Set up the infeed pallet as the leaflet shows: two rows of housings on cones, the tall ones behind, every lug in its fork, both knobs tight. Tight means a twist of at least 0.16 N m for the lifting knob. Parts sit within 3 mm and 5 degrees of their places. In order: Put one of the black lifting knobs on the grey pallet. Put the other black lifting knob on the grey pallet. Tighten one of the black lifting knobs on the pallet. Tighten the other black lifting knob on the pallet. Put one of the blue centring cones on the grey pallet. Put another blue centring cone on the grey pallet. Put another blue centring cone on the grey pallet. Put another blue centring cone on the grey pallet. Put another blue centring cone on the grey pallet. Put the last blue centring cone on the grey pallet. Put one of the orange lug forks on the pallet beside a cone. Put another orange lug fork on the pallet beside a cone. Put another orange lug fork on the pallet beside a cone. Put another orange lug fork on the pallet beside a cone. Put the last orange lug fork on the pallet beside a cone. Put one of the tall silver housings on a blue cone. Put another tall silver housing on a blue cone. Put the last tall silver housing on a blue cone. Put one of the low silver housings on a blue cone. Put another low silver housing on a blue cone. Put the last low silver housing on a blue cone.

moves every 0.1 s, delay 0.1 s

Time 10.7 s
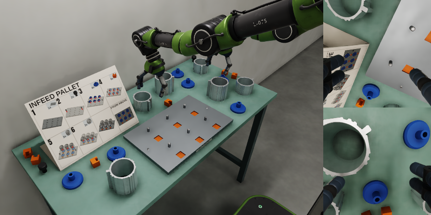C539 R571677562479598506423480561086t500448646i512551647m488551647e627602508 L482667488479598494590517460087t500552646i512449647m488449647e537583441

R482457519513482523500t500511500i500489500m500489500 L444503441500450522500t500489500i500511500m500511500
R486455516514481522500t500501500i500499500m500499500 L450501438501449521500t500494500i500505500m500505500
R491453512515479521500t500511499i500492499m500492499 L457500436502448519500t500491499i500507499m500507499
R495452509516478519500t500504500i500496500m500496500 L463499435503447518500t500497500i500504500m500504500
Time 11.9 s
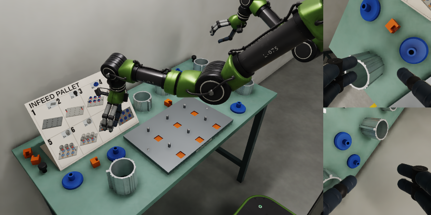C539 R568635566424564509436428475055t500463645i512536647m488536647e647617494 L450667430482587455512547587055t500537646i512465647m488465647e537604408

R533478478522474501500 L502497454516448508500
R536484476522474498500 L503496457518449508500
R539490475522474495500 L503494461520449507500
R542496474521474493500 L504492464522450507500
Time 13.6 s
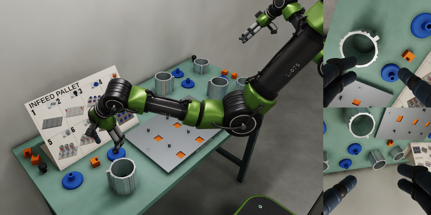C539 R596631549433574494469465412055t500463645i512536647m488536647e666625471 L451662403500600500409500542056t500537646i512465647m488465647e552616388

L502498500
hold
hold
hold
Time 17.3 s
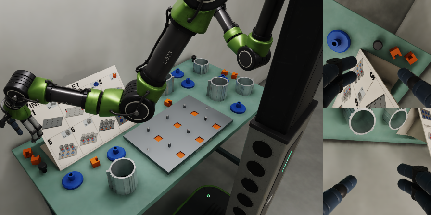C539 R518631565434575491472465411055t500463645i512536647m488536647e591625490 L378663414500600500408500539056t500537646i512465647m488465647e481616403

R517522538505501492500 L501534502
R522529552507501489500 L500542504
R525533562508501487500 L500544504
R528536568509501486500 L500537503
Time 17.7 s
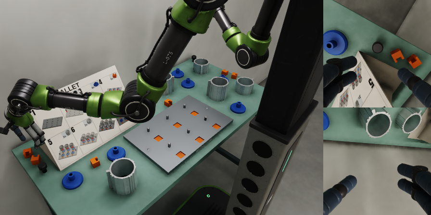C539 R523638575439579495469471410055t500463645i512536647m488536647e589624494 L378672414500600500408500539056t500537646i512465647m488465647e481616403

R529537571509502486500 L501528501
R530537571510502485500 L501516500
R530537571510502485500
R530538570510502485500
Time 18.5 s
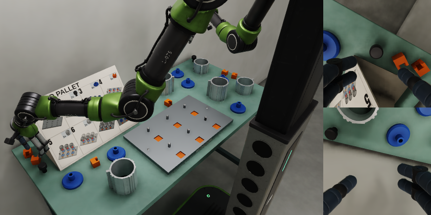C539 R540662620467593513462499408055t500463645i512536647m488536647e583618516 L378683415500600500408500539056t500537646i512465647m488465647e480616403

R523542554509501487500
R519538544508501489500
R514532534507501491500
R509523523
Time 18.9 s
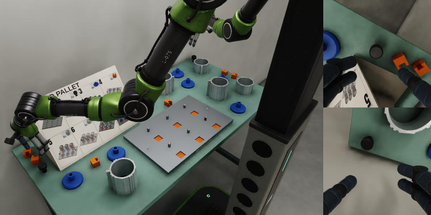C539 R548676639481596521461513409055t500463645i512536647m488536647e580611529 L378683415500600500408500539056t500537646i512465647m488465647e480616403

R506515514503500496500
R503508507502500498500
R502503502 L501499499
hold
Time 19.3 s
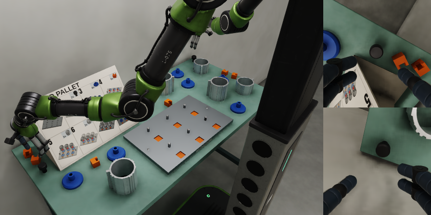C539 R551683645486596525462518409055t500463645i512536647m488536647e578606536 L378683415500600500408500539056t500537646i512465647m488465647e480616403

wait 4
R502499499 L500500499
hold
hold
hold
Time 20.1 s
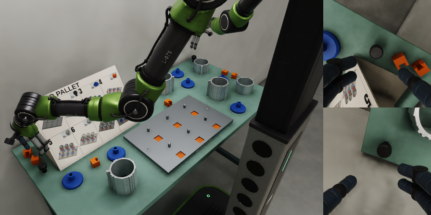C539 R551683645486596526462519410055t500463645i512536647m488536647e578606537 L378683415500600500408500539056t500537646i512465647m488465647e480616403

hold
R501503499e499504501 L501504500e497504501
R501512499e499512501 L501512500e498512501
R501522499e499520502 L501522500e497520501
R501529499e498524503 L500529499e497525501
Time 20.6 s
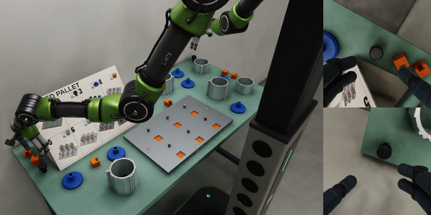C539 R551685645486596526462519410055t500463645i512536647m488536647e578607537 L378685415500600500408500539056t500537646i512465647m488465647e480617403

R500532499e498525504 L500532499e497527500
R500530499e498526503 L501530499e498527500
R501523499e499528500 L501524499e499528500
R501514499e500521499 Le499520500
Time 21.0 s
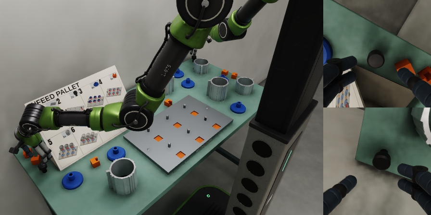C539 R551695645486596526462519410055t500463645i512536647m488536647e578615537 L378695415500600500408500539056t500537646i512465647m488465647e480625403

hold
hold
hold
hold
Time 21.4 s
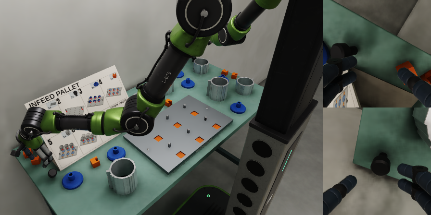C539 R551698645486596526462519410055t500463645i512536647m488536647e578621536 L378697415500600500408500539056t500537646i512465647m488465647e480631403

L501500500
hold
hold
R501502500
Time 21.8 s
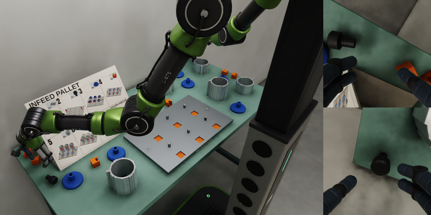C539 R551698645486596526462519410055t500463645i512536647m488536647e578621537 L378698415500600500408500539056t500537646i512465647m488465647e480631403

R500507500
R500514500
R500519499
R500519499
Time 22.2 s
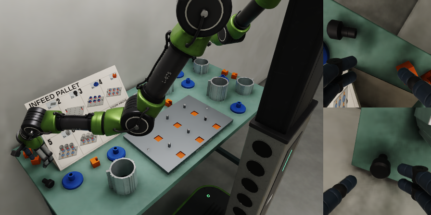C539 R551701645486596526462519410055t500463645i512536647m488536647e577619538 L378698415500600500408500539056t500537646i512465647m488465647e480631403

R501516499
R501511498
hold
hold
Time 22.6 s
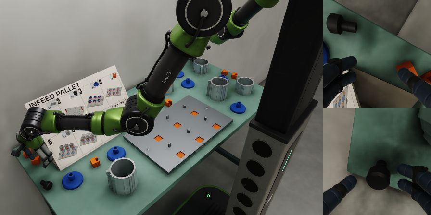C539 R551706645486596526462519410055t500463645i512536647m488536647e576616542 L378698415500600500408500539056t500537646i512465647m488465647e480631403

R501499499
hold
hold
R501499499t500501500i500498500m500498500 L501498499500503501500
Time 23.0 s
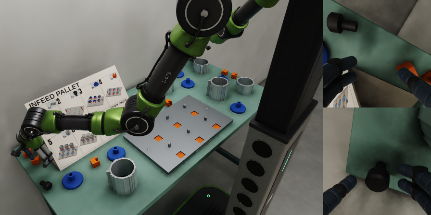C539 R551706645486596526462519410055t500463645i512536647m488536647e576615542 L378698415500600500408500539056t500537646i512465647m488465647e480631403

Rt500510500i500490500m500490500 L501496498501506502500
Rt500512500i500488500m500488500 L503493496502512504500
R501499499t500512500i500488500m500488500 L505492493503518507500
Rt500512500i500488500m500488500 L508492489503524509500
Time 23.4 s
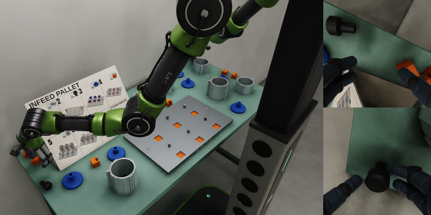C539 R551706646486596526462519410037t500472645i512527647m488527647e576615543 L378697415497600501411497546056t500537646i512465647m488465647e481631402

Rt500506500i500495500m500495500 L509492486503529512500
R501495498t500504499i500497499m500497499 L511494483503532514500
R501491498t500508496i500493497m500494497 L511495482502534515500
R500483497t500512495i500490496m500491497 L512497480501535516500
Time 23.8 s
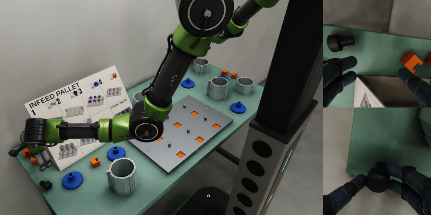C539 R551706646486596526462519410026t500478646i512522647m488521647e576615543 L381694411486599507430485570056t500537646i512465647m488465647e486633399

R498476495500498500500t500508497i500492497m500494498 L512498479500536518500
R493472485500496499500t500509497i500491497m500493498 L514500478498537519500
R486469473500494499500i500491498 L514502478497537521500
R478471457500492499500 L514503478495537522500
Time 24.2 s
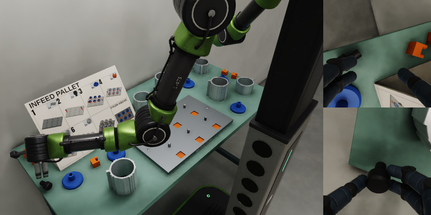C539 R549699643486596526464519409024t500480644i512521646m488520646e577620537 L384694404472595514466476591056t500537646i512465647m488465647e490635396

R473473444499490500500t500510497i500490497m500492498 L514505479493537522500
R469477432499488500500t500511496i500488496m500490497 L513508480492537523500
R469480425499487500500t500513496i500487496m500489497 L512512481490536523500
R472484420499486500500 L510514485490532522500
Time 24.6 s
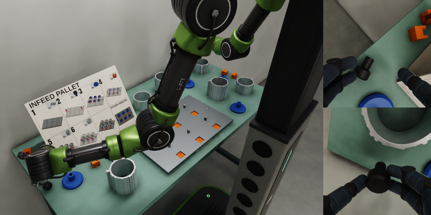C539 R541691626484596524474519405023t500480644i512521646m488520646e580631520 L388696398456587522511481598056t500537646i512465647m488465647e492635393

R475487417499486500500i500488496 L508515489490528520500
R481491415499486500500 L506512494492521516500
R485493414499486500500 L504509497494515511500
R491495413499487500500 L502505499496509507500
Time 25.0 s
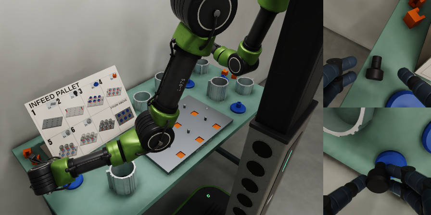C539 R533687600481596521489519402023t500480644i512521646m488520646e585638500 L390701395446579528541496591056t500537646i512465647m488465647e492635391

R497497412499487500500
R503499412499487500500
R509501413499486500500
R515503414499486501500
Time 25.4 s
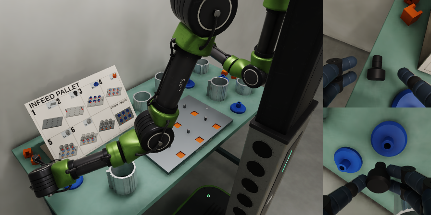C539 R531686572479596518503519402023t500480644i512521646m488520646e597640481 L390702395444578529547500589056t500537646i512465647m488465647e492635390

R521505415499486501500
R527508416499486501500
R531510418499486501500
R536512420500487501500
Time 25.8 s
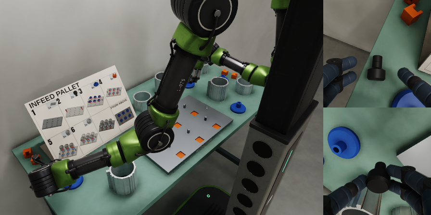C539 R537687546476596514517519403023t500480644i512521646m488520646e615637464 L390702395444578529547500589056t500537646i512465647m488465647e492635390

R539514423500487501500
R540516431500487501500
R538516440500488501500
R530515455499491501500
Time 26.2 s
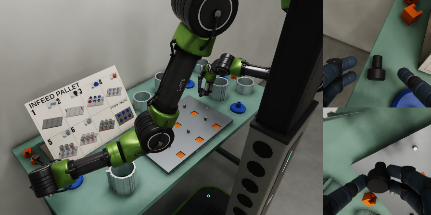C539 R549692522474596511531519407023t500480644i512521646m488520646e637626454 L390702395444578529547500589056t500537646i512465647m488465647e491635390

R522511469499494501500t500508498i500491498m500493498
R513507483
hold
hold
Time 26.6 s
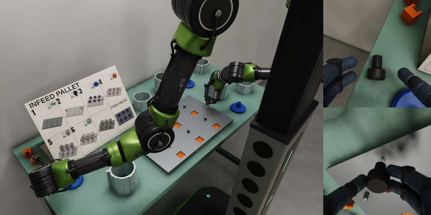C539 R555695512473596509537519409024t500479645i512521647m488520646e651618456 L390701395444578529546500589056t500537646i512465647m488465647e492635390

hold
R501500499
hold
hold
hold
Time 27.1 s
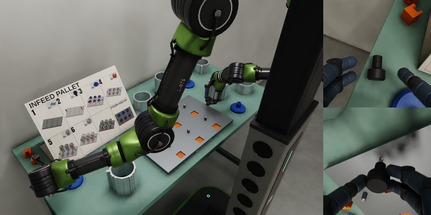C539 R555695511473596509537519409024t500479645i512520647m488520646e651618456 L390702395444578529546500589056t500537646i512465647m488465647e492635390

hold
hold
hold
R500501501
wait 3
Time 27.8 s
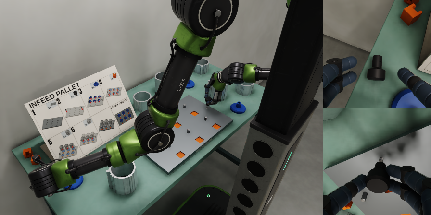C539 R555695511473596509537519409024t500479645i512520647m488520646e651618456 L390702395444578529546500589056t500537646i512465647m488465647e492635390

R500503501 L501503501
R500506502498500499500 L501508502
R500511502 L500515502501500500500
R500513501 L500518501
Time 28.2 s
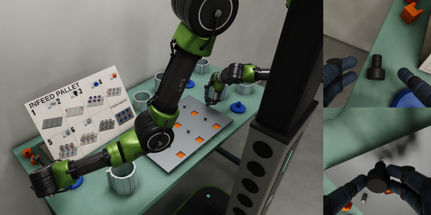C539 R555697512473596508537518409024t500479645i512520647m488520646e650618456 L390703395444578529546500589056t500537646i512465647m488465647e491635390

R500512500 L500518500
R500510500 L501514500
R501506500 L501508500
hold
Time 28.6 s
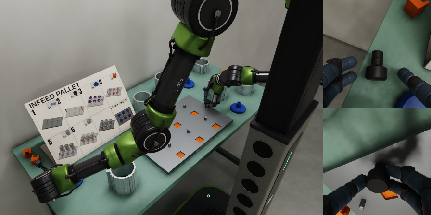C539 R555700512474596507537517409024t500479645i512520647m488519646e648620455 L390709395444578530546499589056t500537646i512465647m488465647e489634389

Rt500511497i500491497m500493498 L501501500
Rt500512496i500490496m500492497
Rt500514495i500488496m500491497
Ri500489496
Rt500510496i500492497m500493498 Lt500496500i500504500m500504500
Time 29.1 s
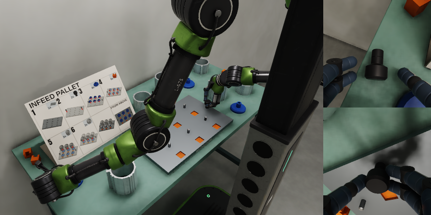C539 R555701512473596507537517409023t500479645i512520646m488519646e648620455 L390709395444578530546499589056t500537646i512465647m488465647e488634389

Rt500503499i500497499m500498499 L501501500t500488500i500512500m500512500
R501500500t500499500i500501500m500501500 L501502500t500488500i500512500m500512500
Rt500498500i500502500m500502500 L501502500t500487500i500512500m500512500
Rt500497500i500503500m500503500 Lt500487500i500512500m500512500
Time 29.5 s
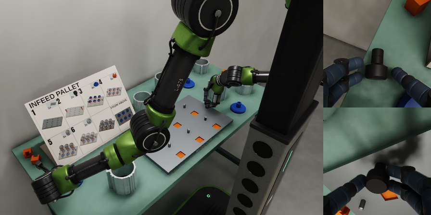C539 R555701512473596507537517409026t500477645i512521646m488520646e648620455 L390710395444578530547499589035t500527646i512475647m488475647e488634389

Rt500496500i500504500m500504500 Lt500497499i500502499m500502499
Rt500490500i500510500m500510500 Lt500493497i500504498m500505498
Rt500492500 Lt500488494i500508496m500509496
Rm500507500 Lt500485494i500511496m500512496
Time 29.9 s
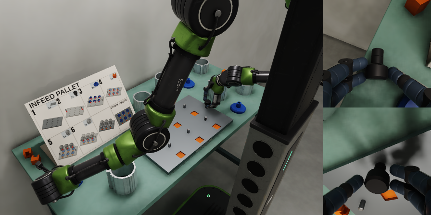C539 R555701512474596507537517409039t500470645i512527646m488527646e648620455 L390710395444578530546499589026t500522645i512479646m488478646e488634389

Lt500487495i500510497
R501499500 Lt500487495i500511497m500512496
Rm500501501 Lt500491498i500507499m500509498
Rt500500501
Li500507498
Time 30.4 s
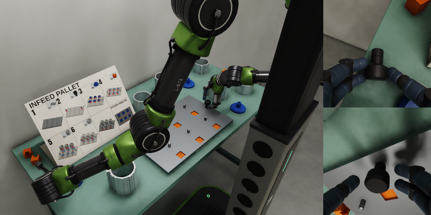C539 R555701512474596507537517409047t500467645i512532646m488531646e648620455 L390710395444578530546499589025t500521645i512479646m488479646e488634389

R501495500e500495499 L501495500t500491497e500496500
R501487500e500488499 L501487500e500488500
R501478501e500479499 L501477500e501480501
R501470501e501473498 L501468501e502475501
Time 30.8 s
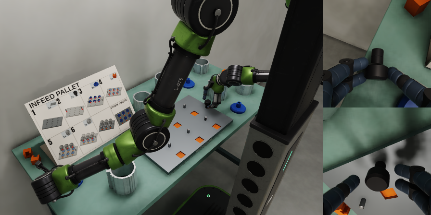C539 R555699512473596507537517409047t500467646i512532646m488532647e648618455 L390709395444578530546499589025t500521645i512480646m488479646e488632389

R501467500e501471499 L501465501e503473501
R501468500e501471499 L501467501e502472501
R501470500e501471500 L501469500e501472500
R501471500e500471499 L501471500e500472500
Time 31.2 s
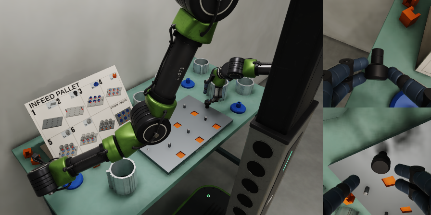C539 R555689512473596507537517409047t500467646i512532646m488532647e649610455 L390699395444578530546500589025t500521645i512480646m488479646e489624389

R501475500e499472500 L500475500e498471499
R501483500e498478500 L500482500e497475499
Le497484499
L501496500
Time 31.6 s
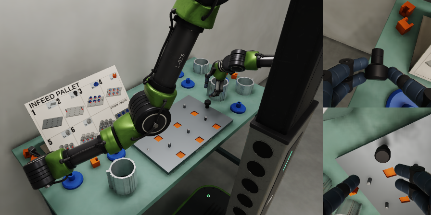C539 R555681512473596507537517409047t500467646i512532646m488532647e649601455 L390691395444578530546500589025t500521645i512480646m488479646e488616389

hold
hold
R500500501500499499500 L504494502500499497500
R500501501500497498500 L509489504501498494500
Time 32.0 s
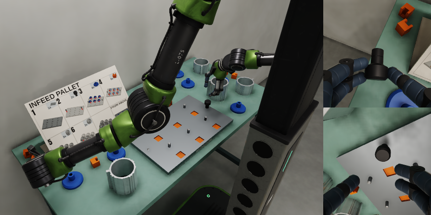C539 R555681512474596507537517409047t500467646i512532646m488532647e648600455 L390690395444578530546499589025t500521645i512480646m488479646e488614389

R500504501499495496500 L523487511504496487500
R500507501498493493500 L538487519506493480500
R500510501496491490500 L555491528507491472500
R500512501495489487500 L566494534507489466500t500490497i500507498m500509497
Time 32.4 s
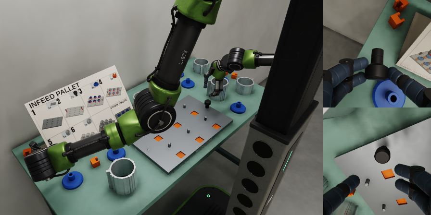C539 R555682512478598505543514411047t500467646i512532646m488532647e646601454 L398687399455584530541489591025t500521645i512480646m488479647e492615391

R499514501494486485500 L572497537507487463500t500488496i500508498m500511497
R498515500492484483500 L575498538506486462500t500487495i500510497m500512496
R498516501491484483500 L575499538504486461500t500486495
R498516501491484484500 L576499538503486460500
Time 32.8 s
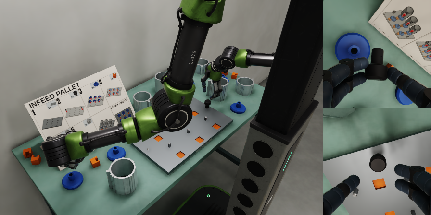C539 R555687512495600496556500417047t500467646i512532646m488532647e639606455 L420686410486594532520471594024t500521645i512480646m488479646e504619396

R498513501492487487500 L576499538501485460500
R499509500494490491500 L576500538499485460500
R500505500496494495500 L576500539498486461500
L576500539496486461500
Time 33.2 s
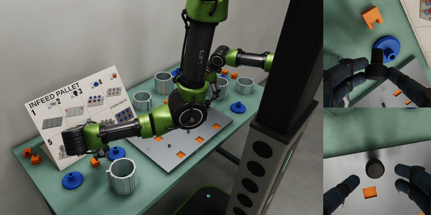C539 R554691512510599488566485427047t500467646i512532646m488532647e630611459 L445687422521592533490468594024t500521645i512480646m488479646e516620400

L576502538495487461500
L574506537493488461500
L564516531493490464500
L551524525493491468500
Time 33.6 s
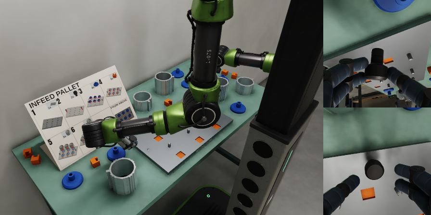C539 R555691512511599487567483428047t500467646i512532646m488532647e629612459 L469687434553578533467483593024t500521645i512480646m488479646e526620401

L533525516494494477500
L518520509496496485500
L507512503
hold
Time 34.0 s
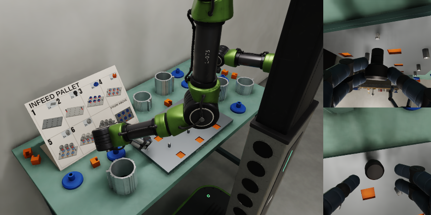C539 R554691512511599487567483428047t500467646i512532646m488532647e629612459 L480694440569564533458499591024t500521645i512480646m488479646e526620400

hold
L501501500
L501500500
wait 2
L500503499
L500506498
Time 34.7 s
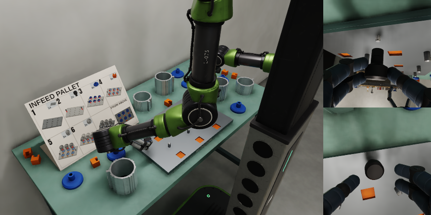C539 R555691512511599487567483428047t500467646i512532646m488532647e629612459 L480695440570564533458500591024t500521645i512480646m488479646e525620400

L500510498
L500512499
L500512500499500500500
L501510500
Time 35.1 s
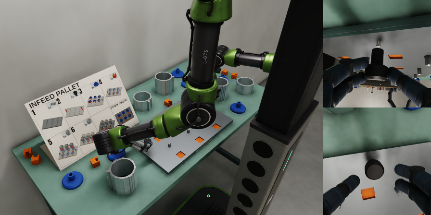C539 R555691512511599487567483428047t500467646i512532646m488532647e629612459 L480698439570563533458500591024t500521645i512480646m488479646e524620401

hold
hold
L500502499
hold
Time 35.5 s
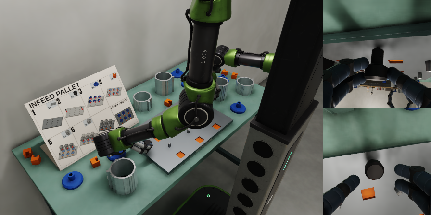C539 R555691512511599487567483428047t500467646i512532646m488532647e629611459 L481700440570564532458500591024t500521645i512480646m488479646e522620401

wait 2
L500501499t500490497i500508498m500510497
L500500499t500497499i500503499m500503499
Lt500501500i500499500m500499500
L500499499t500502500i500498500m500498500
L500497500t500503500i500497500m500497500
L500493500t500504500i500496500m500496500
L501484500499500501500t500509500i500490500m500491500
